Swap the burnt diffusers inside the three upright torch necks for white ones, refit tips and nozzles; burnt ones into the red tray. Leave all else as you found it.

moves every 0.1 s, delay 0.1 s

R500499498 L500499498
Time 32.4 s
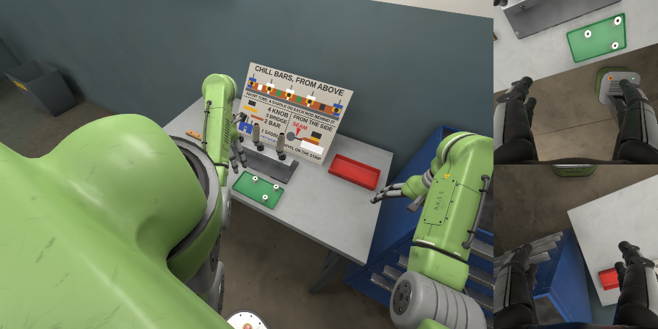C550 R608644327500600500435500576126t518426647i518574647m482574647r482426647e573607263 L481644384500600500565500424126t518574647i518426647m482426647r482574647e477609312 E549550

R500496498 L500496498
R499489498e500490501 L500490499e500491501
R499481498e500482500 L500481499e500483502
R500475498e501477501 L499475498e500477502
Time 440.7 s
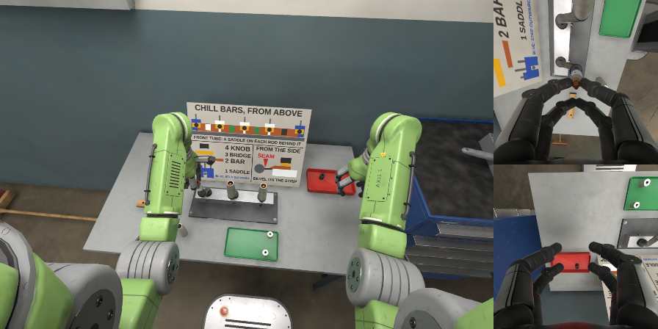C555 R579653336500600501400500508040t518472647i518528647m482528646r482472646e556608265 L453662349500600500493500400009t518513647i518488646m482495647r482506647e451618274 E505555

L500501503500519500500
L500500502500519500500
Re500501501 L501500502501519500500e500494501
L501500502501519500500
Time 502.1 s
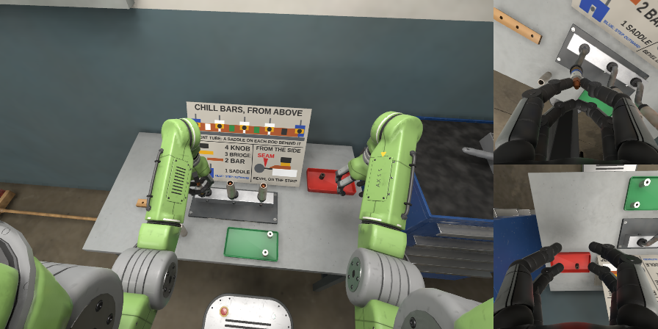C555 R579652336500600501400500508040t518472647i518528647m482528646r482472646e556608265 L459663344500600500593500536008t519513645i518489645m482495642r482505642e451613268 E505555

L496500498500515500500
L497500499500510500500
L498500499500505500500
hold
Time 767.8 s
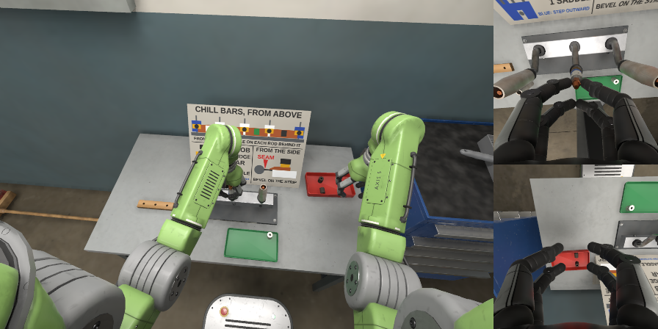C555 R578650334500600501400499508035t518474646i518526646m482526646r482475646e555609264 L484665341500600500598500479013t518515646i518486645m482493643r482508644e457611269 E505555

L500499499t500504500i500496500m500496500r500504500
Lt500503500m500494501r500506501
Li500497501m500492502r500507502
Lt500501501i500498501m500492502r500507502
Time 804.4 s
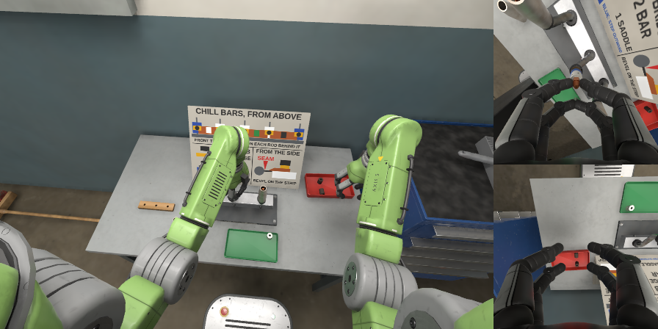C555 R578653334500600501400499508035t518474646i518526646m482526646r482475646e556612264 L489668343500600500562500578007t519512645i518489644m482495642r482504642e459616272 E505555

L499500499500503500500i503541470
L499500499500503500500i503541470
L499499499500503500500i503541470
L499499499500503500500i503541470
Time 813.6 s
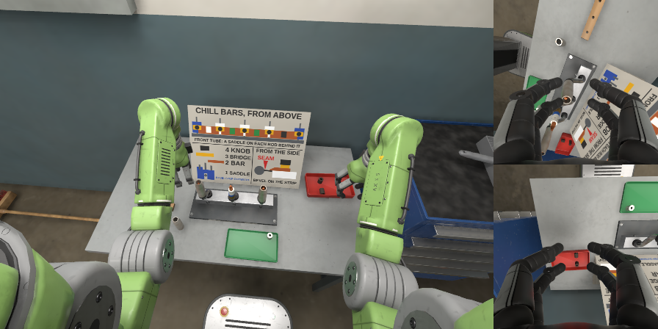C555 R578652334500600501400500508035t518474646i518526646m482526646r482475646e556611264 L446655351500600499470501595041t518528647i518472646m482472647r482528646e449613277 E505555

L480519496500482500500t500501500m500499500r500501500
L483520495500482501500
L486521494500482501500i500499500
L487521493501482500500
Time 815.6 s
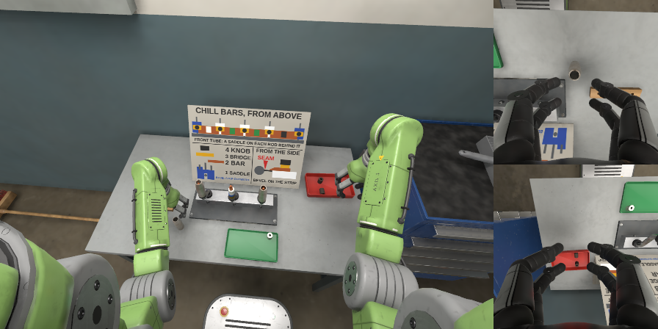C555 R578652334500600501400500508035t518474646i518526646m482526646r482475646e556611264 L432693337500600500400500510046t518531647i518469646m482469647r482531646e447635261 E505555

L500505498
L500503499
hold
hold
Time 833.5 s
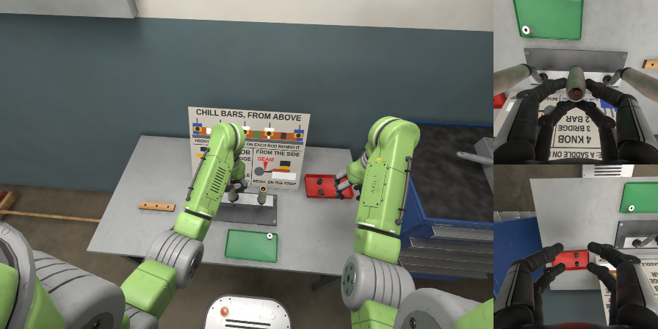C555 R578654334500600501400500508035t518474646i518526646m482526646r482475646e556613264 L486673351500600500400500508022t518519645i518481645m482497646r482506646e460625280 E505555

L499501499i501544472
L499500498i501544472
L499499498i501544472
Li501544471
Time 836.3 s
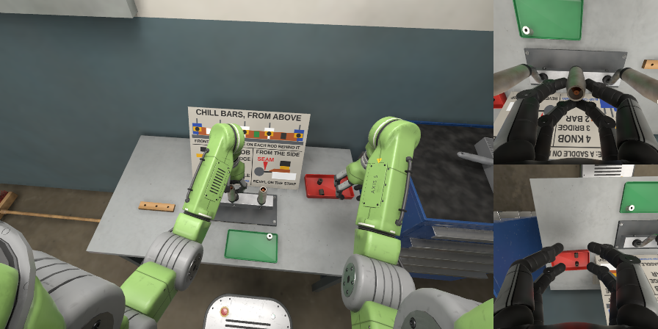C555 R578654334500600501400499508035t518474646i518526646m482526646r482475646e556613263 L486672350500600501400500508022t518519645i518481645m482497646r482506646e460625278 E505555

Lt500501500i500499500m500499500r500501500
L499499499t500501499m500499499
Lt500501499i500499499m500499499r500501499
Lt500502499i500498499m500499499r500502499
Lt500509500i500491500m500488500r500512500
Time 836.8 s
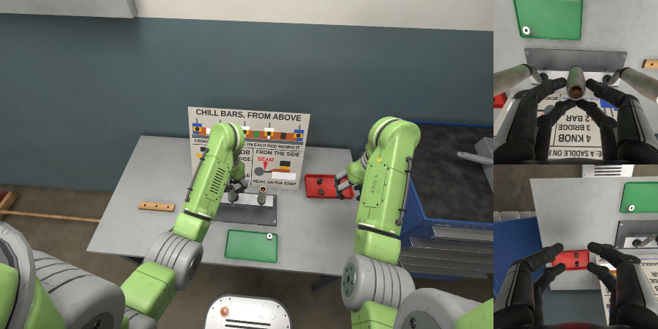C555 R578654334500600501400499508035t518474646i518526646m482526646r482475646e556613263 L485672350500600501400500509028t518522645i518478646m482494646r482508646e460625278 E505555

Lt500514502i500486501m500477501r500523501
Li500490501m500477501
Lt501504501i500496501
Lt501499500i500501500
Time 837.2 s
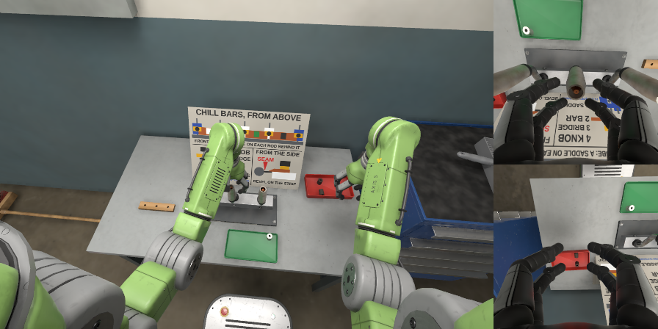C555 R578654334500600501400499508035t518474646i518526646m482526646r482475646e556613263 L485672350500600500400500509052t518535647i518467646m482475647r482527647e460625278 E505555

Lt500497500
L499497499
L499492499t500498500
L500487499
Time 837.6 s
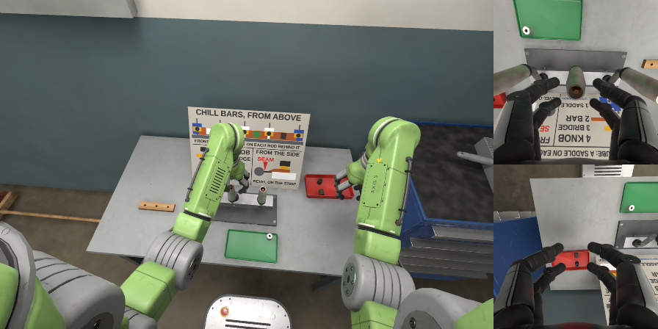C555 R578654334500600501400499508035t518474646i518526646m482526646r482475646e556613263 L485671350500600500400500509050t518533647i518468646m482468647r482532647e460625278 E505555

L500482499
L500480499
L501478499
L504476498
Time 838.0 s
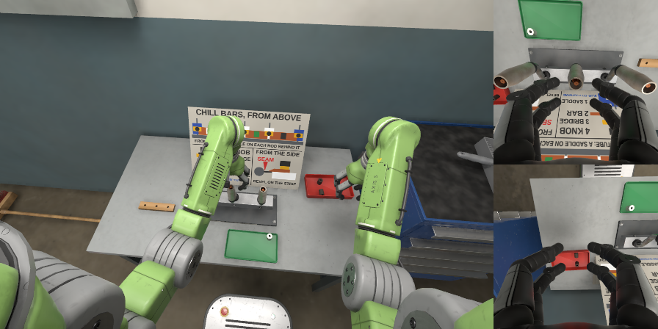C555 R578654334500600501400499508035t518474646i518526646m482526646r482475646e556613263 L485665350500600501400500509049t519532647i518468646m482468647r482532647e460622279 E505555

L508475498
L512478499
L518482498
L522487497
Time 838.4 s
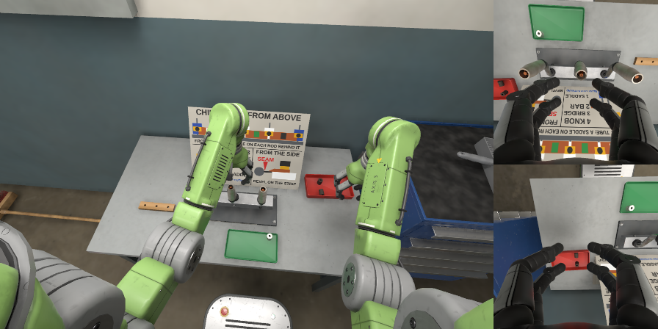C555 R578654334500600501400500508035t518474646i518526646m482526646r482475646e556613264 L489655350500600501400500509049t519532647i518468646m482468647r482532647e462616281 E505555

L525493496
L527497496
L526500497
L523503497
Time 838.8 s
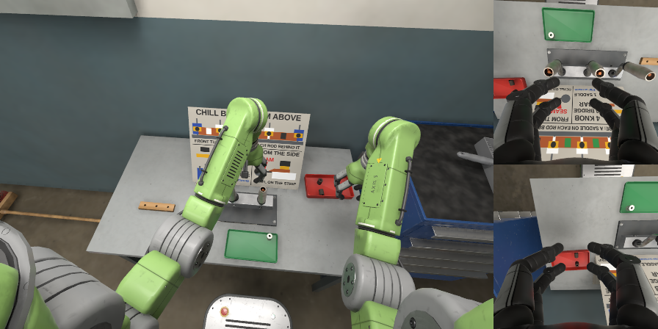C555 R578654334500600501400500508035t518474646i518526646m482526646r482475646e555613263 L500651349499600500400499509049t519532647i518468646m482468647r482532647e467614283 E505555

L522505498500500499500
L519508498
L515510498
L509512498
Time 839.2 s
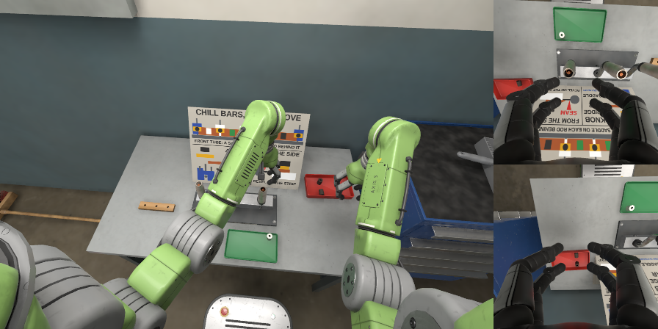C555 R578654334500600501400500508035t518474646i518526646m482526646r482475646e555613263 L510654348500600500400500509049t519532647i518468646m482468647r482532647e472615285 E505555

L505512498
L502508499
L500503499
hold
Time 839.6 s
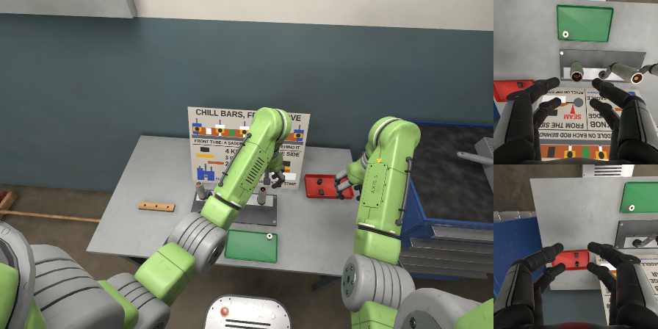C555 R578654334500600501400499508035t518474646i518526646m482526646r482475646e555613263 L513659348500600500400500509049t519532647i518468646m482468647r482532647e473618285 E505555

hold
L499501499
L499504499t500499500i500501500m500501500
L499508499
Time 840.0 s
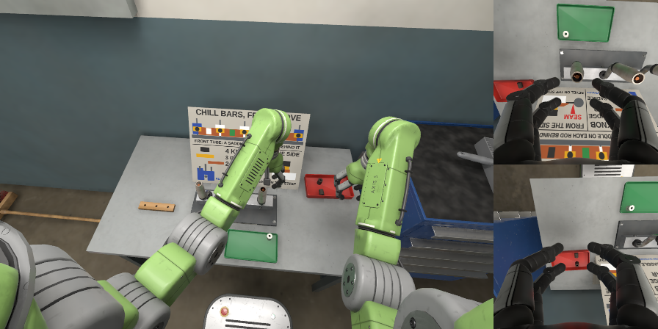C555 R578654334500600501400499508035t518474646i518526646m482526646r482475646e555613263 L513659348500600500400500509049t519532647i518468646m482468647r482532647e473618285 E505555

L499511498t500499500i500502500r500499500
L499512498
L498513499t500499500m500501500r500498500
L498513499i500501500
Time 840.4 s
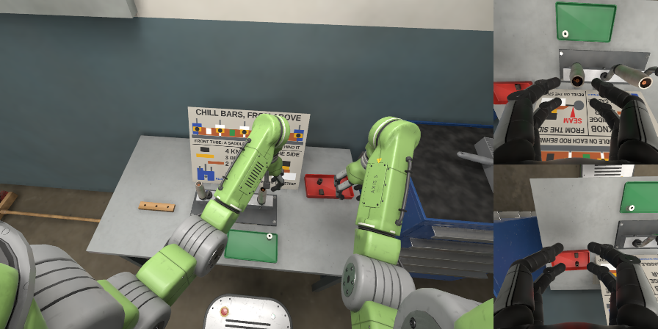C555 R578654334500600501400499508035t518474646i518526646m482526646r482475646e555613263 L513664348500600500400500509046t519531647i518469646m482469647r482531647e472621285 E505555

L499512499
L499511499t500499500i500501500m500501500
L499510499
L499508499
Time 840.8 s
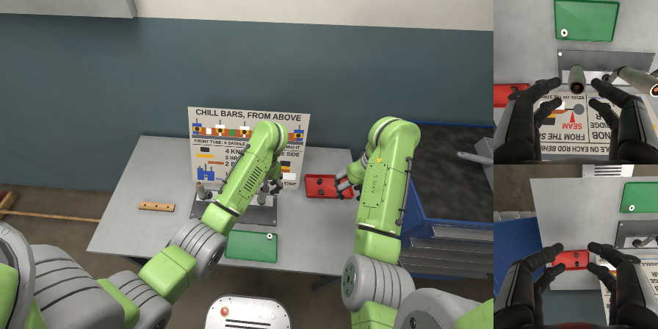C555 R578654334500600501400499508035t518474646i518526646m482526646r482475646e555613263 L513669348500600500400500509044t519530647i518470646m482470647r482530647e472623284 E505555

L499505499
L499502499
L499500499499501500500
hold
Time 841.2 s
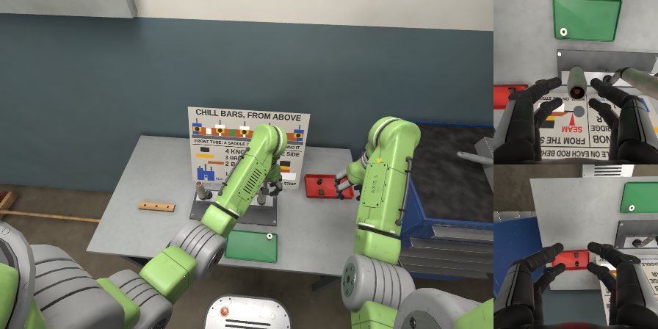C555 R578654334500600501400499508035t518474646i518526646m482526646r482475646e555613263 L513672348500600500400500509044t519530647i518470646m482470647r482530647e472625284 E505555

L499499499500500500500
hold
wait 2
L498500499t500497500i500503500m500504500r500497500
Lt500495500i500505500m500505500r500495500
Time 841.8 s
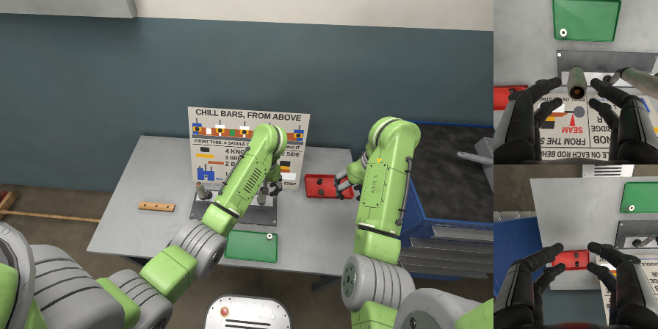C555 R578654334500600501400499508035t518474646i518526646m482526646r482475646e555613263 L513672348500600499400500509044t519530647i518470646m482470647r482530647e472624284 E505555

Lt500499500i500501500m500502500r500498500
Lt500491497i500512497m500513496r500487496
Lt500497500i500502500m500503500r500497500
Lt500496500i500504500m500504500r500496500
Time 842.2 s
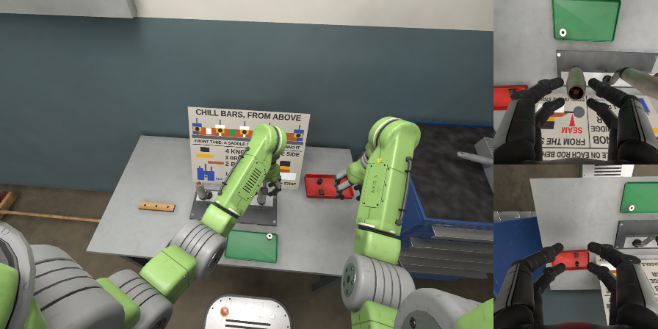C555 R578654334500600501400499508035t518474646i518526646m482526646r482475646e555613263 L513672348500600499400500509034t519525646i518475646m482476646r482524646e472624284 E505555

Lt500503501i500497501m500502501r500498501
hold
Lm500504500r500496500
Lm500504500r500496500
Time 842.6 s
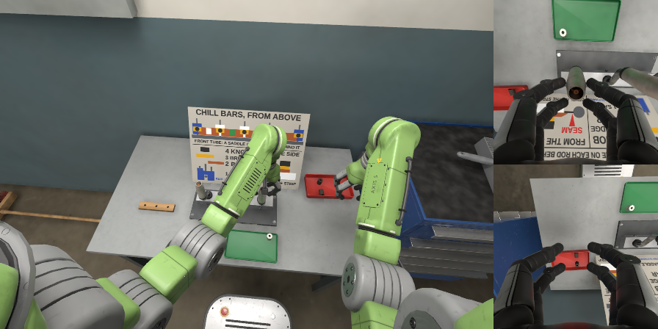C555 R578654334500600501400499508035t518474646i518526646m482526646r482475646e555613263 L513672348500600499400500509032t519524646i518476646m482481646r482519646e472624284 E505555

Lm500504500
Lm500504500r500496500
Lm500504500r500496500
Lm500504500
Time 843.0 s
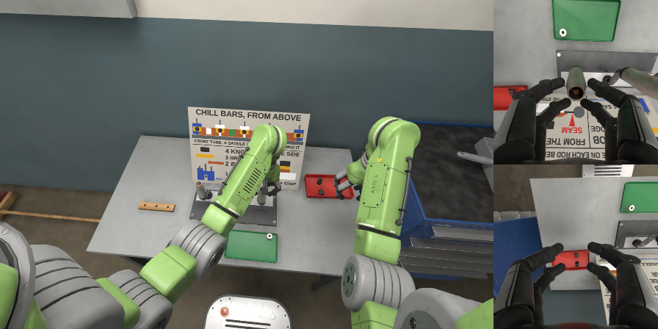C555 R578654334500600501400499508035t518474646i518526646m482526646r482475646e555613263 L513672348500600499400500509033t519525647i518476646m482486646r482515646e472624284 E505555

Lm500504500r500496500
Lm500504500r500496500
Lm500504500r500496500
Lm500504500r500496500
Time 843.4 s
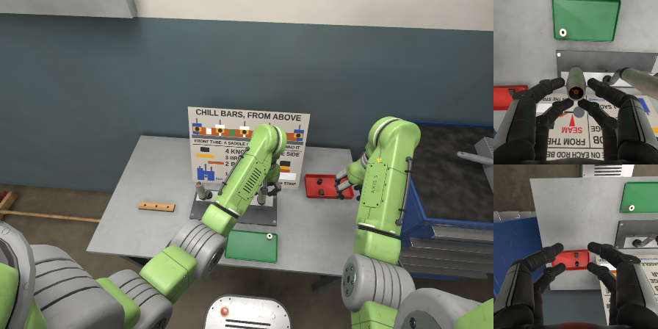C555 R578654334500600501400499508035t518474646i518526646m482526646r482475646e555613263 L513672348500600499400500509033t519525647i518476646m482490646r482511646e472624284 E505555

Lm500504500r500496500
Lr500496500
Lt500492498i500511497m500510495r500490495
Lt500480493i500528489m500526484r500475485
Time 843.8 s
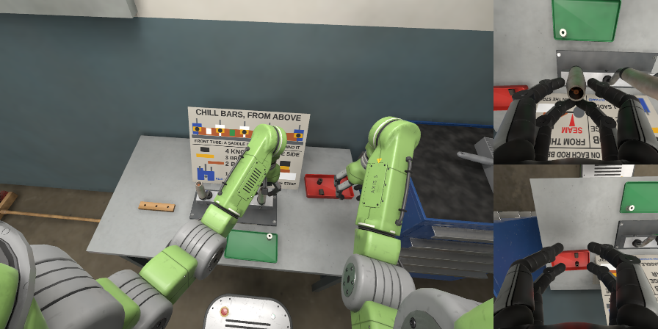C555 R578654334500600501400499508035t518474646i518526646m482526646r482475646e555613263 L513672348500600499400500509033t519524646i518476646m482493647r482507647e472624284 E505555

Lt500496500i500503501m500502500r500498500
Lt500493498i500510497m500513494r500488495
Lt500481492i500527488m500528483r500473483
Lt500471485i500541476m500540469r500460469
Li500540477
L499499499t500471485m500540469
